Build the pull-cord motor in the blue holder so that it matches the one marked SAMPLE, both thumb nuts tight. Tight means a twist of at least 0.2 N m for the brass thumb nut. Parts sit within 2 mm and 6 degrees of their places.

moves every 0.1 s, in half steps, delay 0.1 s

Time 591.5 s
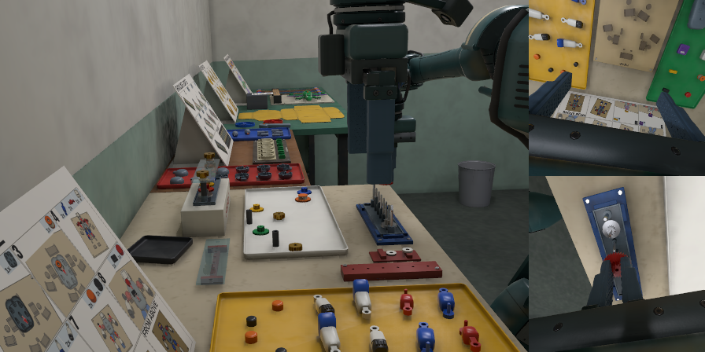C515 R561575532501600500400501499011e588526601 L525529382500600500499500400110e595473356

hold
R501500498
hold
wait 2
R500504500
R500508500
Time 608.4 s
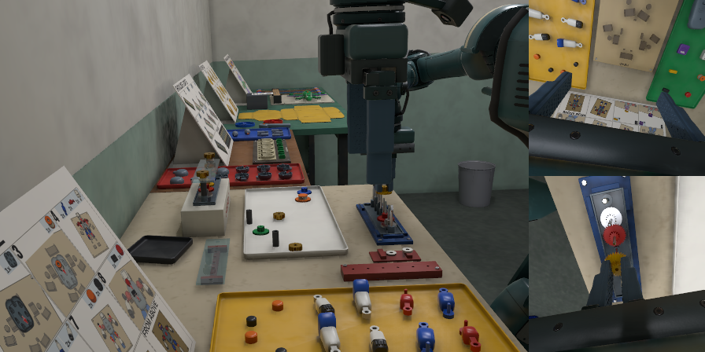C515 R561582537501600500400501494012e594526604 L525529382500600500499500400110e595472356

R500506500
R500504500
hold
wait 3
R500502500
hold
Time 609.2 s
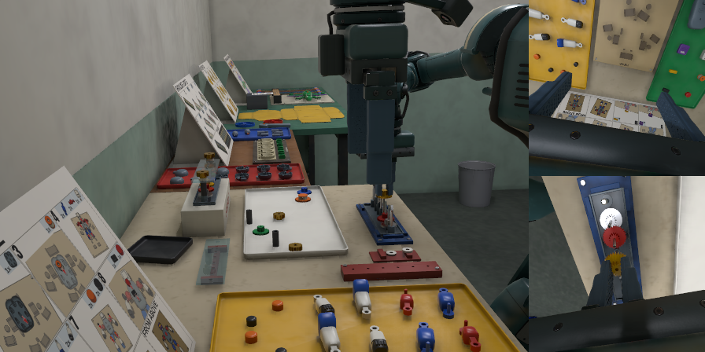C515 R561584537501600500400501494012e594526604 L525529382500600500499500400110e595472356

R500502500
R498502499
R500502500
R500502500
R500504500
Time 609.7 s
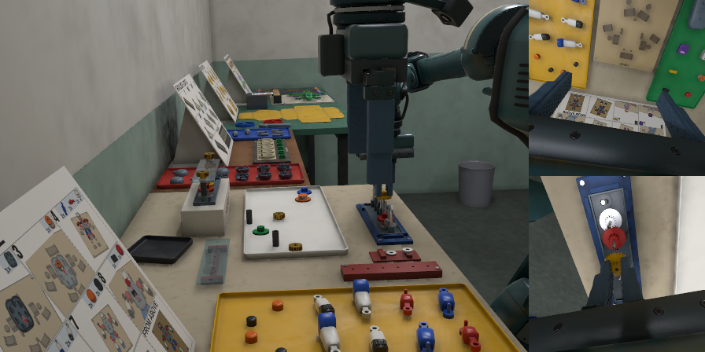C515 R561584537501600500400501494012e594527604 L525529382500600500499500400110e595472356

R500504500
hold
R500502500
R500504500
R500506500
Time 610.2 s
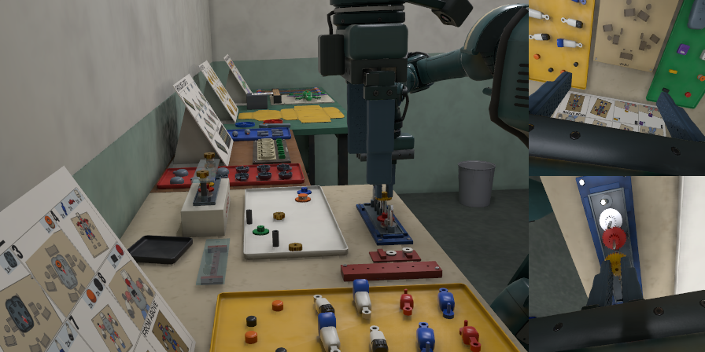C515 R561585537501600500400501494012e594527604 L525529382500600500499500400110e595472356

R500506500
R500508500
R500508500
R498510499
R500510500
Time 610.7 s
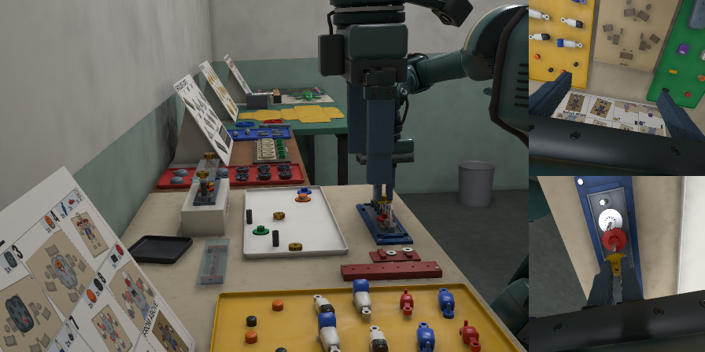C515 R561587537501600500400501494012e594528603 L525529382500600500499500400110e595472356

R500510500
R500510500
R501510498
R501510498
R500508500
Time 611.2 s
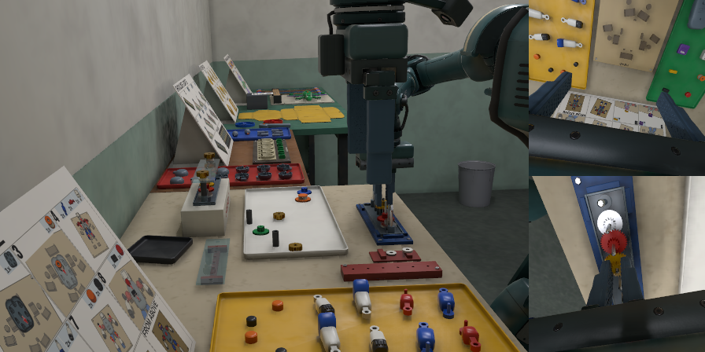C515 R561590537501600500400501494012e594529603 L525529382500600500499500400110e595472356

R500506500
R500504500
R500504500
R500506500
R500506500
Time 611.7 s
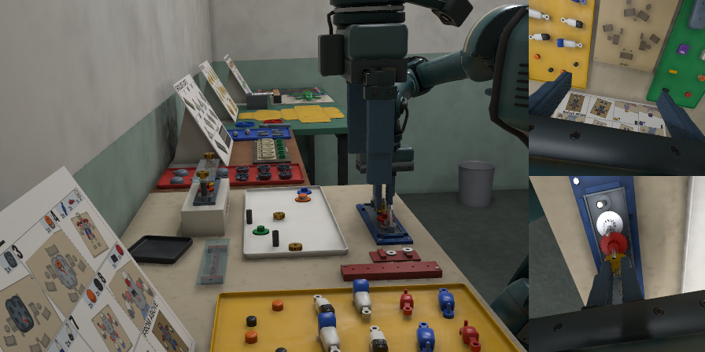C515 R561591536501600500400501494012e594529603 L525529382500600500499500400110e595472356

R500506500
R500504500
R500504500
R500506500
R500506500
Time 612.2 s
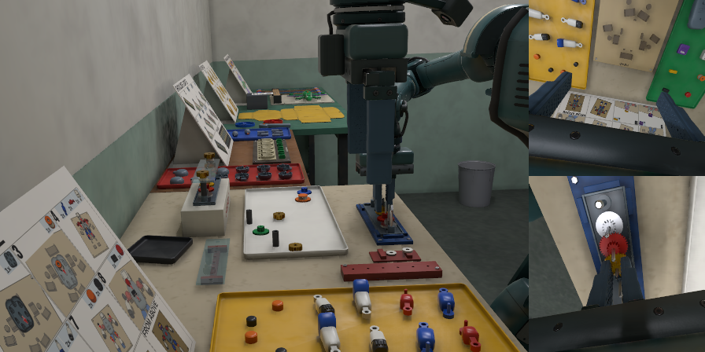C515 R561593537501600500400501494012e594530603 L525529382500600500499500400110e595472356

R500504500
R500500500
hold
hold
hold
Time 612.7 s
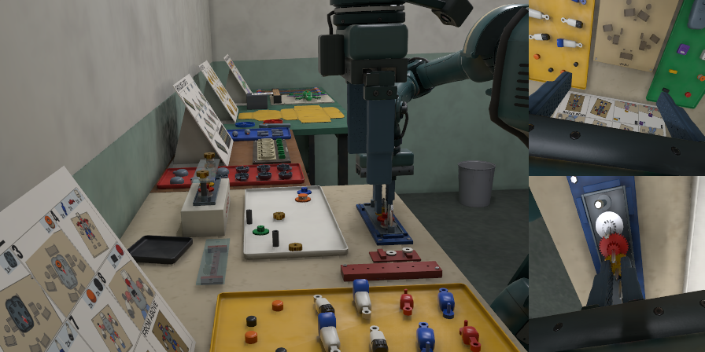C515 R561593537501600500400501494012e594530603 L525529382500600500499500400110e595472356

hold
hold
R500500500500500500515
R500500500500500500512
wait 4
R500488500
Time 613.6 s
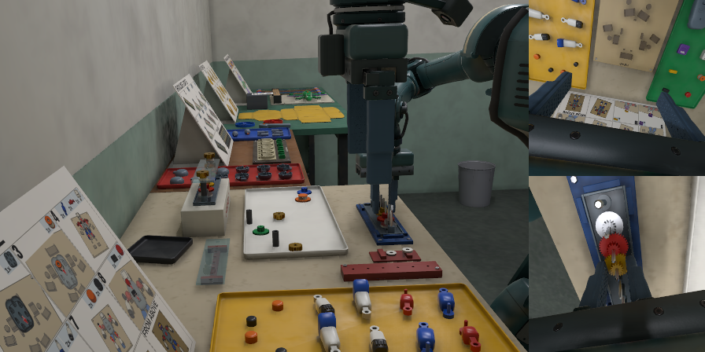C515 R561593537501600500400501494024e595530603 L525529382500600500499500400110e595472356

R500474500
R500456500
R499442504
R492434516
R485436528
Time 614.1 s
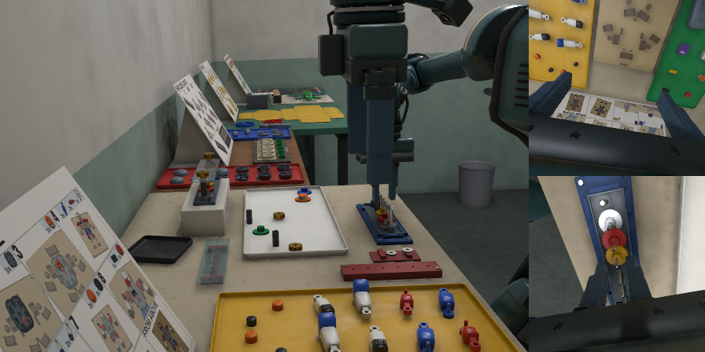C515 R561584537501600500400501494024e595527604 L525529382500600500499500400110e595472356

R473458547
R462484564
R459502572
R458508574500502500500
R458508574
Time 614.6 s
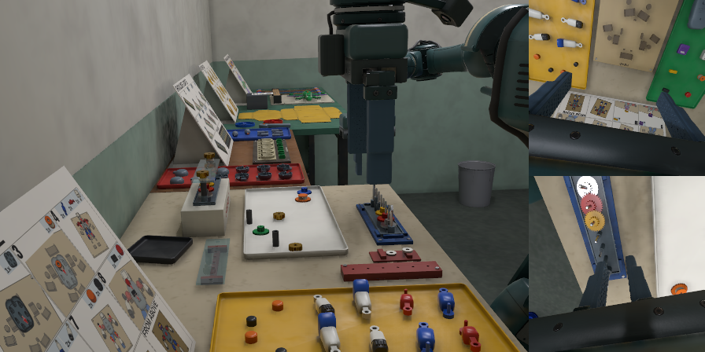C515 R553575550501600499400501494024e602520607 L525529382500600500499500400110e595472356

R458508574
R458508574500502500500
R459506576
R462504575502502501500
R462504573501502503500
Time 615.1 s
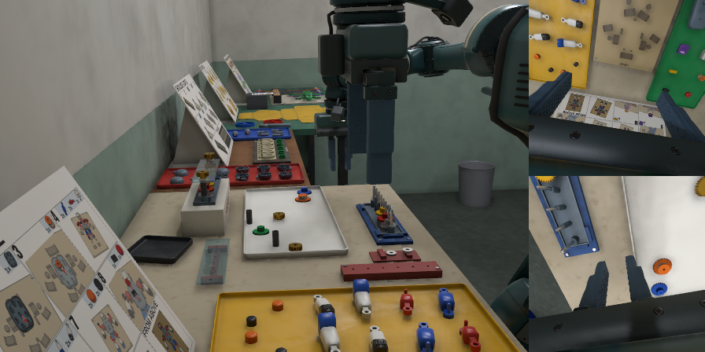C515 R541578570502600499400501496024e606518608 L525529382500600500499500400110e595472355

R461506573
R459506572500502500500
R459506572500504500500
R459508570
R465524561502502501500
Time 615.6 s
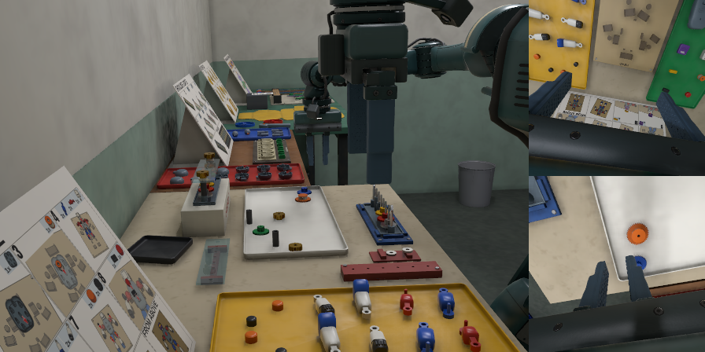C515 R530579590501600499400501498024e604520608 L525529382500600500499500400110e595472355

R469544550
R483560532
R495566513e489510496
R501560503
R499548497
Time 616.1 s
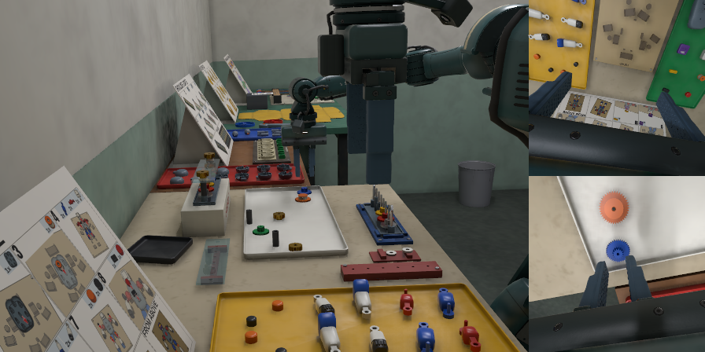C515 R524591601501600499400501499024e598524606 L525529382500600500499500400110e595472356

R501532498
R500518500
R498508499
R498506499
hold
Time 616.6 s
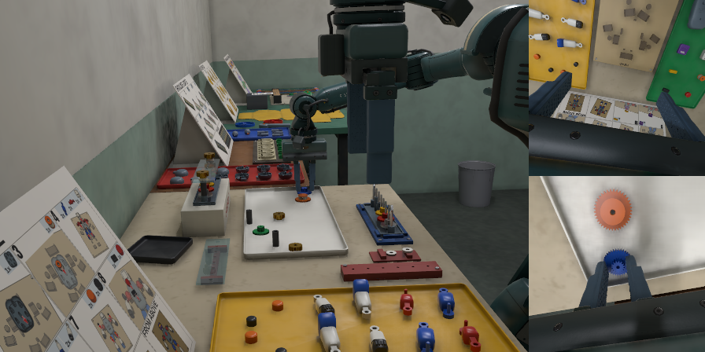C515 R524599601501600499400501499024e597526605 L525529382500600500499500400110e595472356

R500502500
hold
hold
R500500500500500500476
hold
R498500499
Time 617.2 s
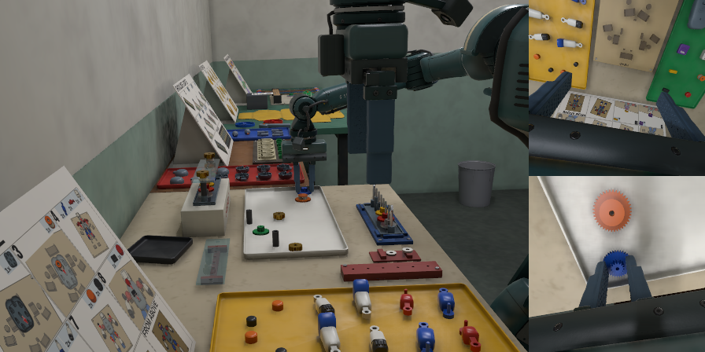C515 R524600601501600499400501499021e597526605 L525529382500600500499500400110e595472356

hold
hold
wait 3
R500490500
R502476501
R502458501
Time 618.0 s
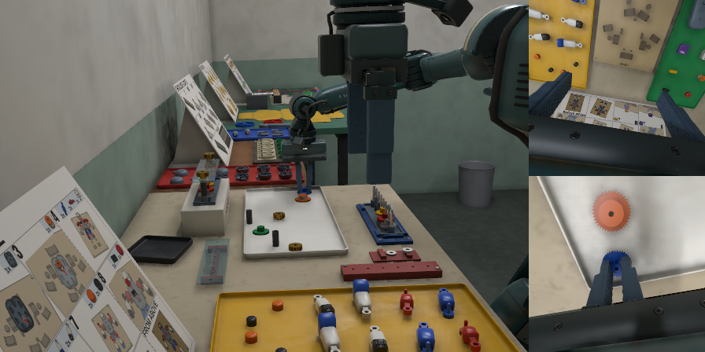C515 R524599601501600499400501499012e597526605 L525529382500600500499500400110e595472356

R501444498
R500432500
R501424496
R508428484
R518436471
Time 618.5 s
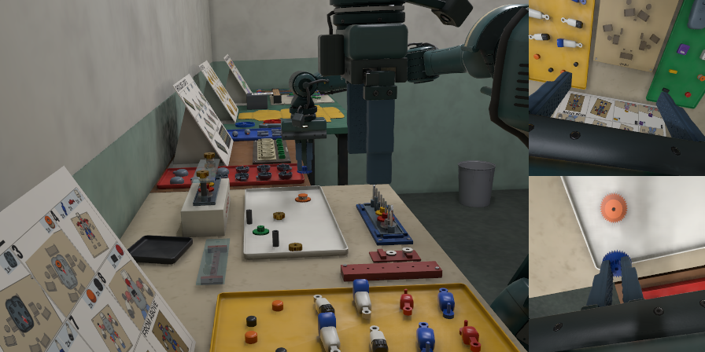C515 R524583601500600499400500499012e599521606 L525529382500600500499500400110e595472356

R527456455
R535474443
R540488436
R543496435
R542502431
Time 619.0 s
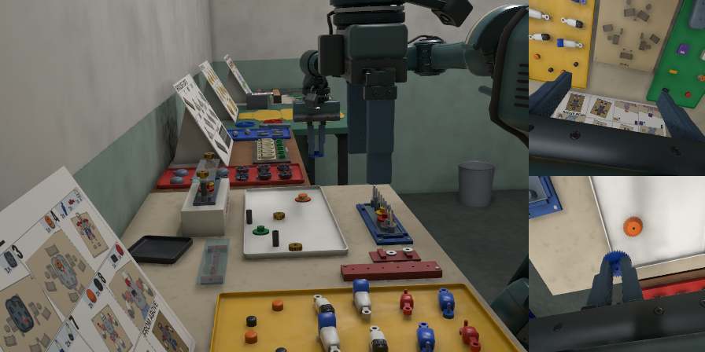C515 R532572588500600500400500499012e605518608 L525529382500600500499500400110e595472356

R542504431
R544502433
R545502434
R544502433
R541502434
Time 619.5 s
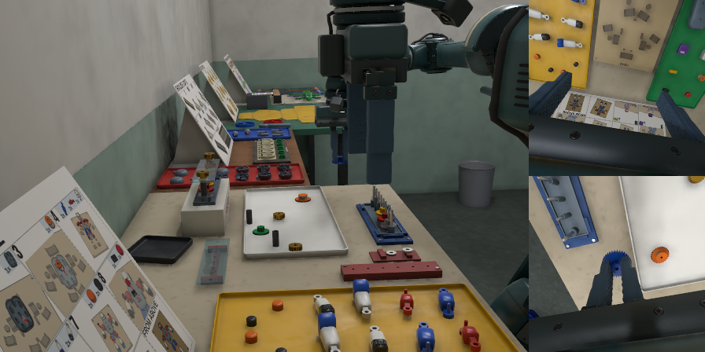C515 R544573570500600500400500499012e609517609 L525529382500600500499500400110e595472356

R539502434
R539502434
R539502438
R537500444
R530500452
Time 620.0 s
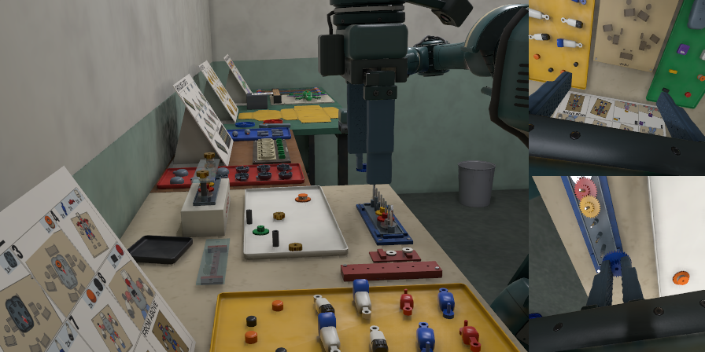C515 R555573553501600500400501499012e606519608 L525529382500600500499500400110e595472356

R524500460
R517500474
R508500486e490496498
R502500494
R501498496
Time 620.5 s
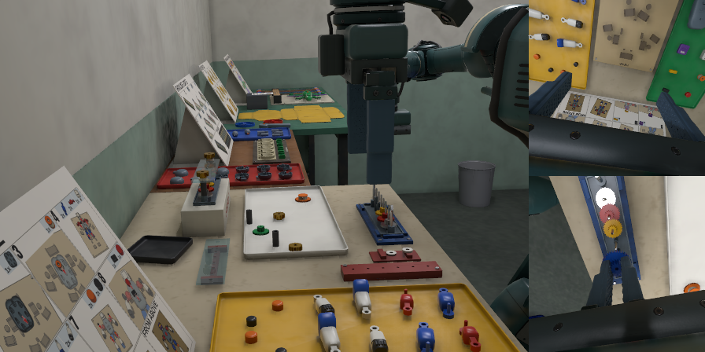C515 R561573544501600499400501499012e601520607 L525529382500600500499500400110e595472356

hold
hold
R500500500
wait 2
R500504500
R500510500
R500518500500502500500
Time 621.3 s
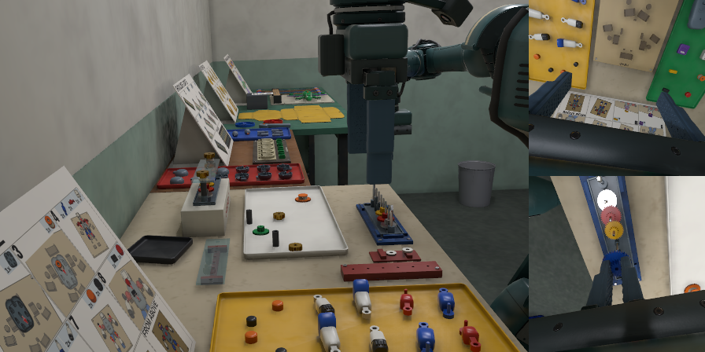C515 R561573543501600499400501499012e601520607 L525529382500600500499500400110e595472356

R500524500500504500500
R497528501
R497530501500502500500
R500526500500502500500
R500520500
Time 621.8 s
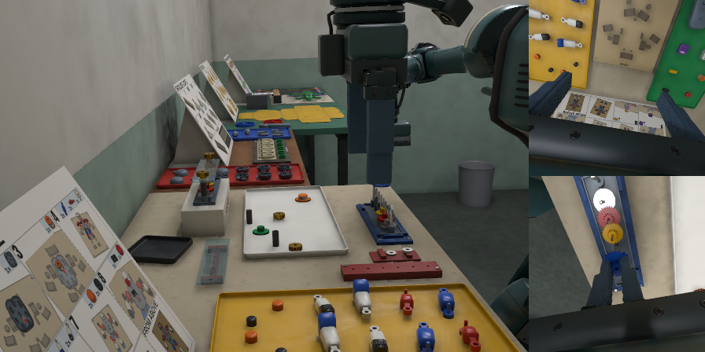C515 R561580543501600499400501501012e601522606 L525529382500600500499500400110e595472356

R500512500
R498506499
R498504499
hold
hold
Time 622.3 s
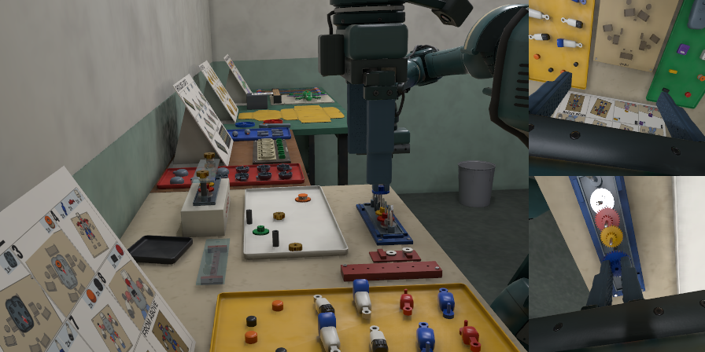C515 R561583543501600499400501502012e601523606 L525529382500600500499500400110e595472356

R503500499
hold
hold
hold
R499500502
R499502502
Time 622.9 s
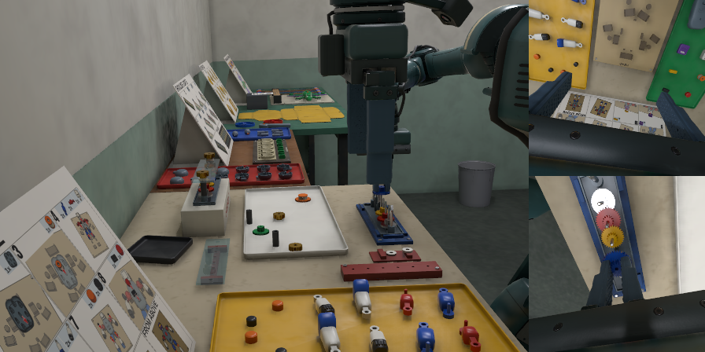C515 R561583543501600499400501502012e601523606 L525529382500600500499500400110e595472356

hold
R500504500
hold
R500502500
R500502500
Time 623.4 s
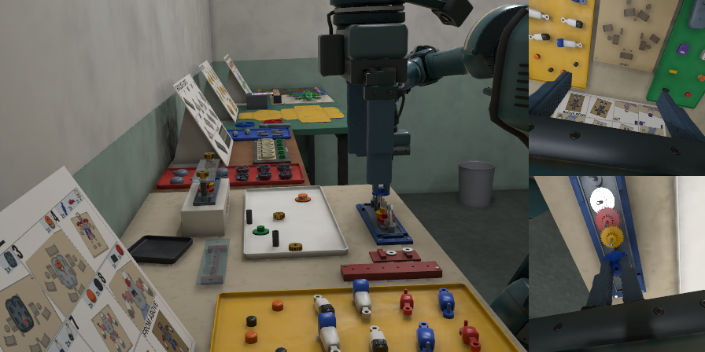C515 R561584543501600499400501502012e601523606 L525529382500600500499500400110e595472356

R500504500
hold
R500504500
R500506500
R502506501
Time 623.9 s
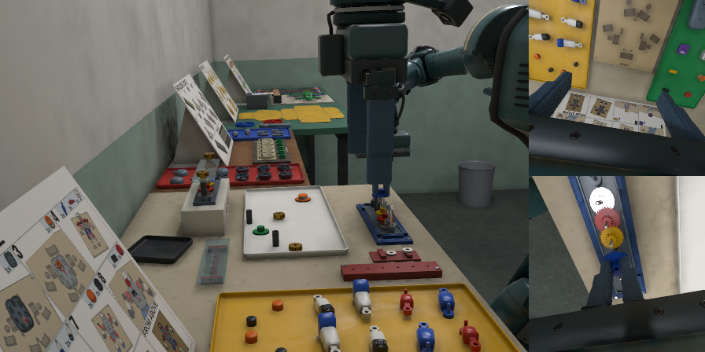C515 R561585543501600499400501502012e601523606 L525529382500600500499500400110e595472356

R500506500
R500508500
R500508500
R500510500
R500510500
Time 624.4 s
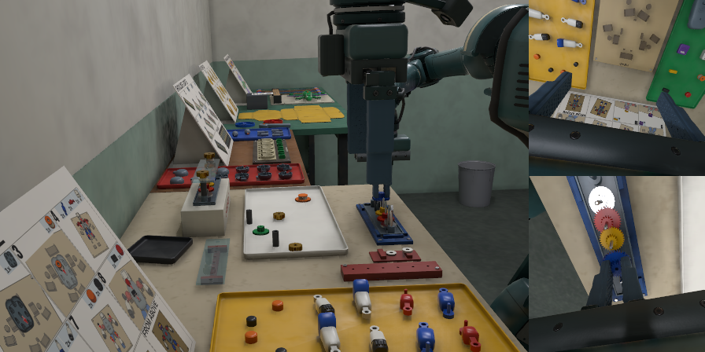C515 R561587543501600499400501502012e601524606 L525529382500600500499500400110e595472356

R500510500
R500508500
R500506500
R500506500
hold
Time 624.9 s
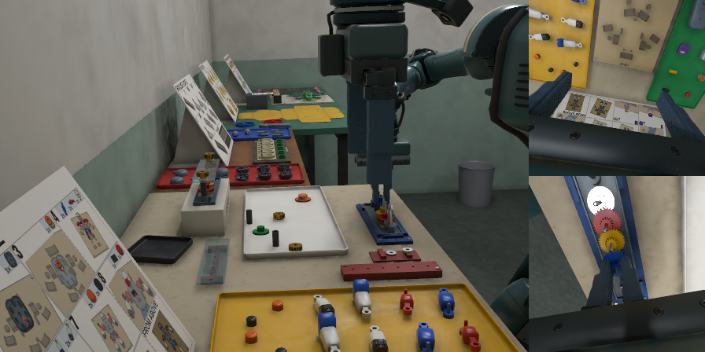C515 R561589543501600499400501502012e601525606 L525529382500600500499500400110e595472356

R500504500
R500506500
R500508500
R499506502
R499504502
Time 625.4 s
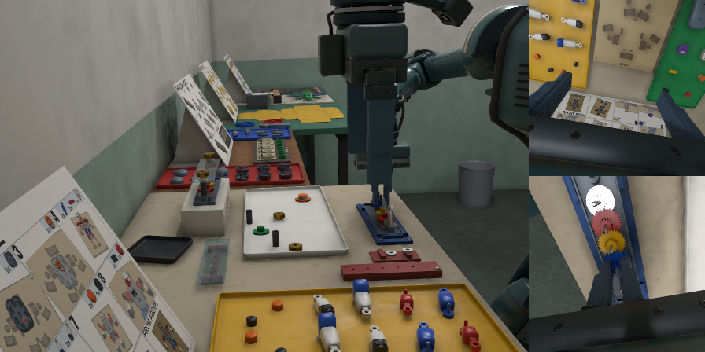C515 R561591543501600499400501502012e601525606 L525529382500600500499500400110e595472356

R500504500
R500506500
R500506500
hold
R500500500
hold
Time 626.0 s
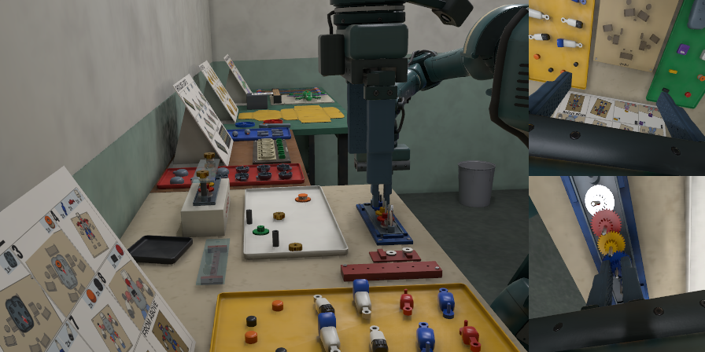C515 R561592543501600499400501502012e601526606 L525529382500600500499500400110e595472356

hold
hold
hold
hold
R500500500500500500515
R500500500500500500512
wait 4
R498488499
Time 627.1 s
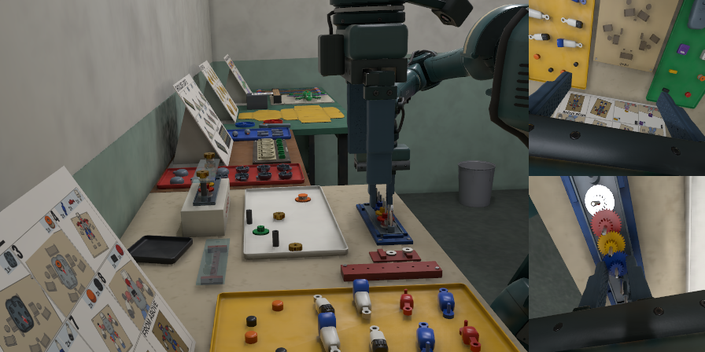C515 R561592543501600499400501502024e601526606 L525529382500600500499500400110e595472356

R498476499
R500458500
R497442501
R479434498
R462440493
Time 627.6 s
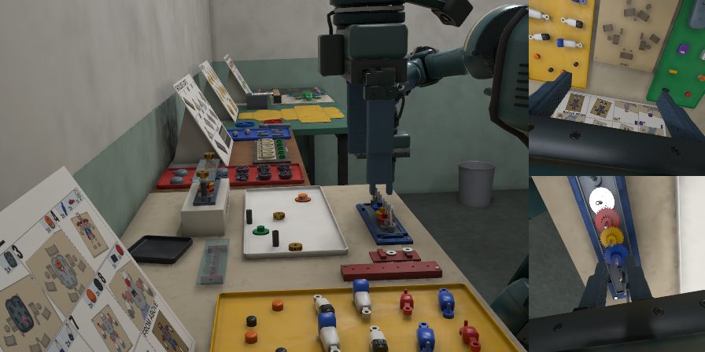C515 R561583543501600499400501502024e601523606 L525529382500600500499500400110e595472356

R439466491
R423492489
R417506487
R415506486
R415506486500498500500
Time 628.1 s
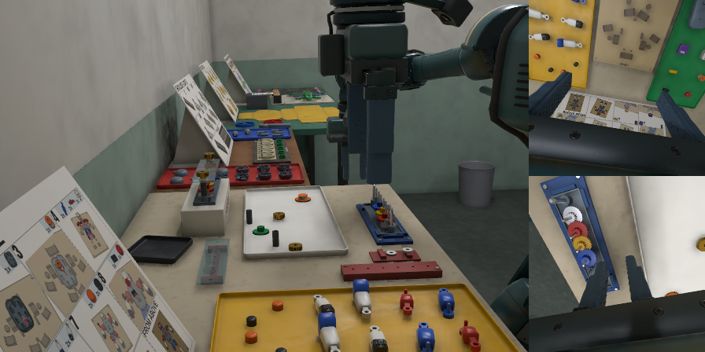C515 R544576541501600499400501502024e588526601 L525529382500600500499500400110e595472356

R415508486
R415508486501498503500
R417506487e448502462
R417506487e450498459
R416506488499498502500
